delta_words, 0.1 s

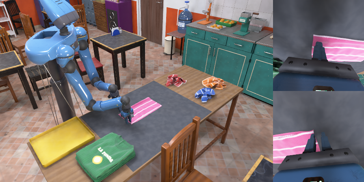R -106 1147 1262, 5 100 4, -76 6 -64, 22. L -177 1137 1391, 22 97 -12, 76 -10 65, 0. Base. Camera 1981, -2 56 83, 100 3 0

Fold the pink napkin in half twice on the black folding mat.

R right 7 up 3 away 6 tipnear 1 tipleft 1 open 22 L left 3 down 1 near 6 tipnear 1 tipleft 3 open 40 B500500500
